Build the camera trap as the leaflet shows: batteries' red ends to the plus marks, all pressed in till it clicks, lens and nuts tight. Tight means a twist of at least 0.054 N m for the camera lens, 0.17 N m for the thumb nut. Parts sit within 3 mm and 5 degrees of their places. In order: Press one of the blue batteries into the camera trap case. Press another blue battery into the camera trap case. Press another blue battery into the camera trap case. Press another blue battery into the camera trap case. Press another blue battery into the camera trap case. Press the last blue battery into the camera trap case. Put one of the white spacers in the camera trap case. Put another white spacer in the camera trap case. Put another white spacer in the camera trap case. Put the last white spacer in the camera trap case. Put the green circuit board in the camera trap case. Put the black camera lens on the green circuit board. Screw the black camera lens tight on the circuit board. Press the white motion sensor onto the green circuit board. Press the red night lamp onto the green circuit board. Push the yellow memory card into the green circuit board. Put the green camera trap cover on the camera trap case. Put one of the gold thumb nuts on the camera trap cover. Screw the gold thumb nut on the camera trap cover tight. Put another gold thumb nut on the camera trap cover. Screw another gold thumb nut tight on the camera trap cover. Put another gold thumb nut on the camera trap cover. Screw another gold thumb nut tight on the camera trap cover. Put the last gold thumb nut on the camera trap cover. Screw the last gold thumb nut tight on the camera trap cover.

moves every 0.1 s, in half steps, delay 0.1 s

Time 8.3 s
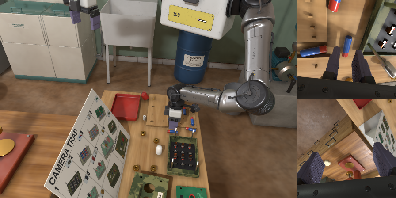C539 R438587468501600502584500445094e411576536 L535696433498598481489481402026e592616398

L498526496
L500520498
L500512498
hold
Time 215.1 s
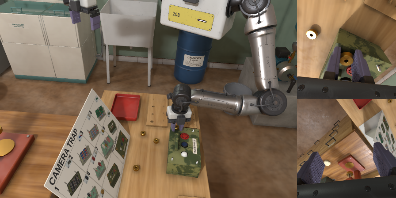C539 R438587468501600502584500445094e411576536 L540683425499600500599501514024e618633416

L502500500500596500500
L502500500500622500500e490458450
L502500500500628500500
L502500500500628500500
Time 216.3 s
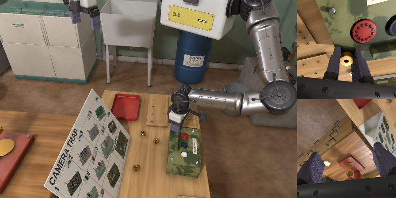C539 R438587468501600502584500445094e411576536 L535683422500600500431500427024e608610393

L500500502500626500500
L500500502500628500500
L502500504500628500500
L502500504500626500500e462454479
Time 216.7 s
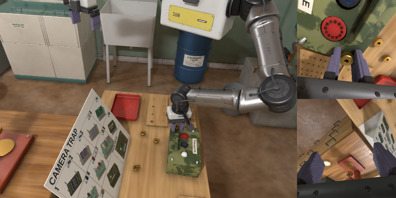C539 R438587468501600502584500445094e411576536 L533683424500600500400500497024e603604390

L502500504500626500500
L502500504500628500500
L502500504500628500500
L502500502500626500500
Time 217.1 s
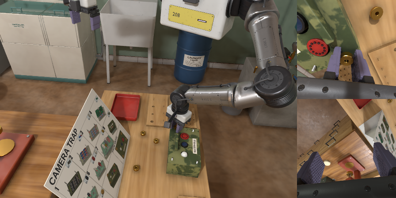C539 R438587468501600502584500445094e411576536 L535683427500600500444500583024e594592385

L502500502500626500500
L502500502498626500500
L502500502498620500514
L502500502500578500508
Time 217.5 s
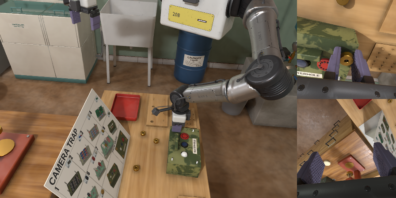C539 R438587468501600502584500445094e411576536 L537683428499600500530501595024e584583384

hold
hold
hold
hold
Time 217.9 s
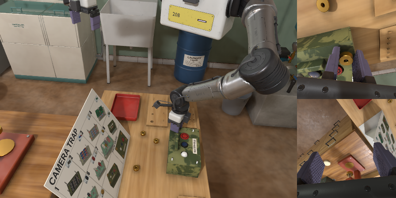C539 R438587468501600502584500445094e411576536 L539683428499600500551500586032e582581384

L498498498498500500500
hold
hold
hold
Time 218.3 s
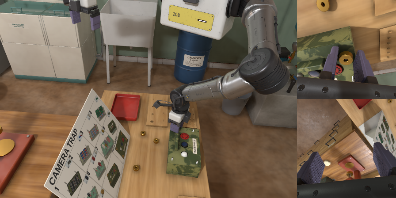C539 R438587468501600502584500445094e411576536 L539683427500600499551501586032e582581384

L498500500502450500500
L498500500502400500500
L502502500500374500500
L500502500498374500500
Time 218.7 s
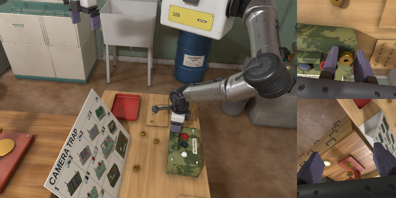C539 R438587468501600502584500445094e411576536 L536683428500600500498500600032e589587384

L500502500500374500500
L500502500500374500500
L500500500500372500500
L500500502500374500500e534540516
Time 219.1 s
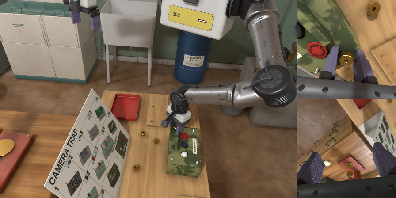C539 R438587468501600502584500445094e411576536 L534683426500600500421500561032e598597387

L500500500500374500500
L500500500500372500500
L500500500500372500500
L500500500500374500500
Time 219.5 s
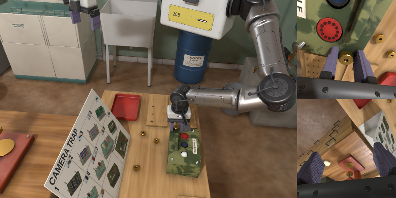C539 R438587468501600502584500445094e411576537 L533683424500600501403501476032e605606391

L500500500500374500500
L502500500500372500500e523538525
L502500502498372500500
L498500502498374500500
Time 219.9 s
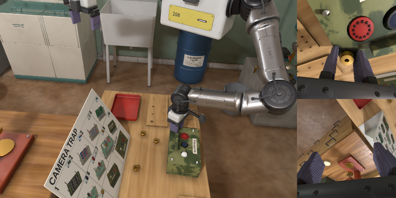C539 R438587468501600502584500445094e411576536 L536683421500600500458500409032e610614396

L498502502500374500500
L498502500500374500500
L500500500500372500500e518536532
L500500500500372500500
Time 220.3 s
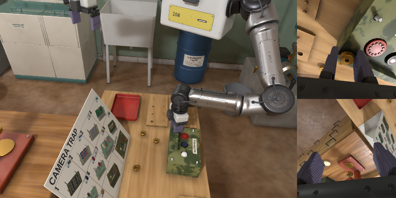C539 R438587468501600502584500445094e411576536 L538683422500600500545500411032e614622403

L500500498500374500500
L500502500500374500491
L500502500498374500500e513538544
L500500500498382500486
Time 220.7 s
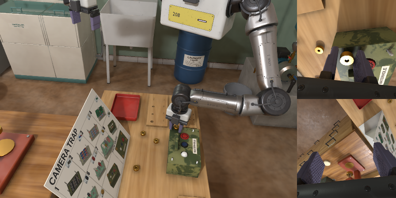C539 R438587468501600502584500445094e411576536 L540683424500600500598500480026e617630412

L500500500500422500500
hold
hold
L500500500500508502493
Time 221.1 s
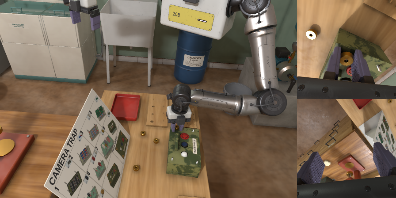C539 R438587468501600502584500445094e411576536 L540683425500600500599500514024e618634416

L500500500500550502500
L500500502500596500500
L500500500500622500500e488458450
L500500500500626500500
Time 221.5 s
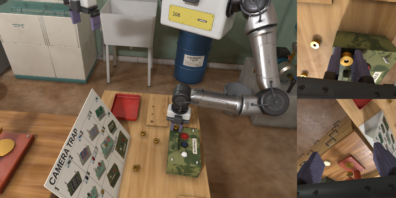C539 R438587468501600502584500445094e411576536 L540683423500600500592500460023e617628410

L500500500500628500500
L500500500500628500500
L500500500500626500500e483458460
L500500500500626500500
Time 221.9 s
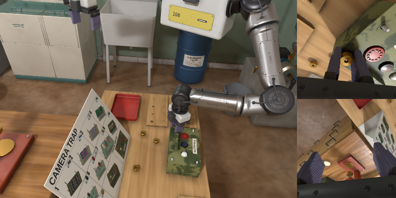C539 R438587468501600502584500445094e411576536 L538683421500600500525500403023e614620401

L498500500500626500500
L498502500500628500500
L498500502500628500500e474458469
L498500502500628500500
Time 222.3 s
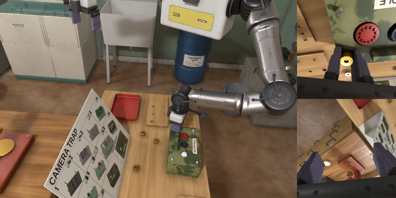C539 R438587468501600502584500445094e411576536 L535683421500600500440500420023e609612395

L498502502500626500500
L498502502500626500500
L498502502500626500500
L500502502500628500500e464454478
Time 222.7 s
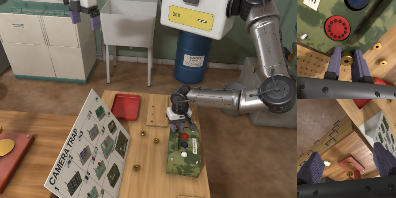C539 R438587468501600502584500445094e411576536 L533683424500600500400500496023e603604390

L500502502500628500500
L500502502500626500500
L500500502500626500500
L502500502500628500500
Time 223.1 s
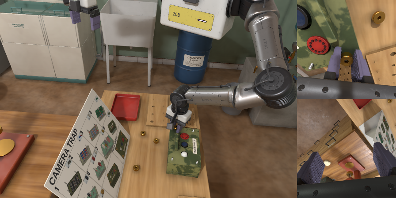C539 R438587468501600502584500445094e411576536 L534683427500600500435500576023e595594386

L502500502500628500500
L502500502500626500500
L502498502500626500500
L502498500500618500515
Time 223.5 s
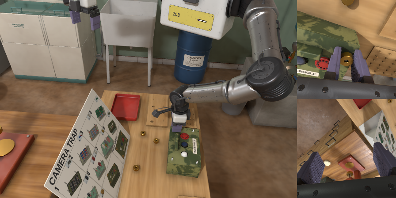C539 R438587468501600502584500445094e411576536 L537683428500600500519500598023e586585384

L502498500500578500509
hold
hold
hold
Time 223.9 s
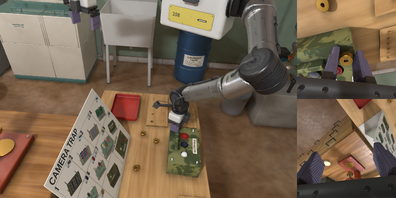C539 R438587468501600502584500445094e411576536 L539683427500600500551500586032e582581384

hold
hold
hold
L500500500500452500500
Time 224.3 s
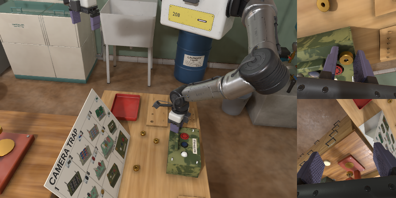C539 R438587468501600502584500445094e411576536 L538683427500600500551500586032e582581384

L500500498500402500500
L504500500500376500500
L502500500500374500500
L500500502500374500500
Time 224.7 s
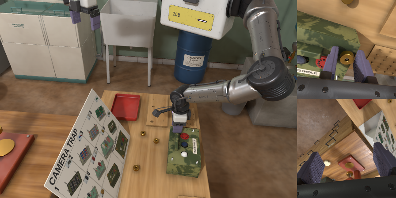C539 R438587468501600502584500445094e411576536 L536683428500600500488500599032e589587384

L498502500500374500500
L500502500500374500500e535542514
L500502500500374500500
L500500500500376500500
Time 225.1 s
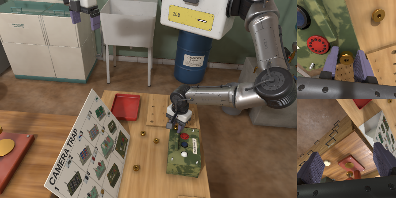C539 R438587468501600502584500445094e411576536 L534683426500600500410500543032e600599387

L500500500500376500500
L500500500500374500500
L500500502500374500500
L500500500500374500500
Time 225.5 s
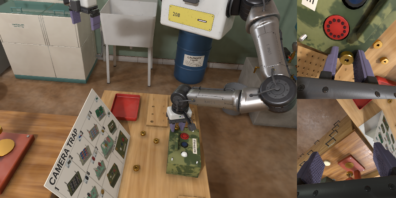C539 R438587468501600502584500445094e411576536 L534683423500600500405500467032e605605391

L500502500500374500500e521536525
L500502500500376500500
L498502500500376500500
L500502500500374500500
